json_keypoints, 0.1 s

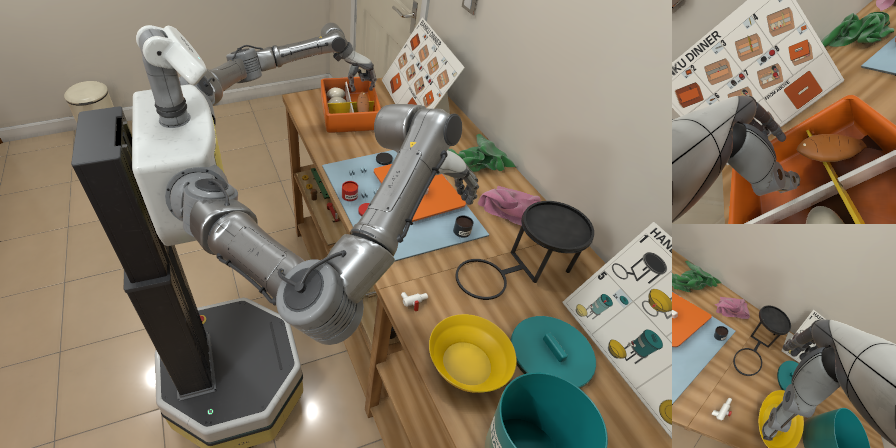R 553 -330 1241, 0 0 -100, 100 0 0, 104, tips 9 -10 133, 25 112 135, 7 113 135, -11 113 131. L 711 594 954, 1 -7 -100, -99 15 -2, 32, tips 13 -17 134, 17 -85 135, 7 -47 79, -11 -44 71. Base. Camera 144 -972 1919, 20 66 -72, 96 -28 0
{"right": {"points": [553.3, -329.9, 1361.4, 491.2, -330.1, 1241.5, 614.9, -330.1, 1241.2], "thumb": [8.8, -9.9, 133.1], "index": [24.9, 112.2, 134.9], "middle": [6.5, 112.7, 135.3], "ring": [-11.4, 113.1, 131.3]}, "left": {"points": [709.8, 601.9, 1073.3, 685.6, 597.8, 953.0, 737.4, 589.8, 954.3], "thumb": [13.1, -17.0, 134.2], "index": [16.6, -84.5, 135.3], "middle": [6.7, -46.8, 78.8], "ring": [-10.7, -43.6, 71.3]}, "base": [0.0, 0.0, 0.000]}

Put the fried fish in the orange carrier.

{"right": {"points": [553.5, -329.8, 1361.2, 491.5, -330.0, 1241.3, 615.2, -330.0, 1241.1]}, "left": {"points": [707.1, 580.2, 1077.2, 683.7, 589.1, 956.8, 736.6, 579.8, 957.8], "thumb": [13.4, -16.0, 134.3], "index": [16.7, -85.2, 135.4], "middle": [6.6, -46.8, 80.0], "ring": [-10.7, -43.7, 71.5]}}
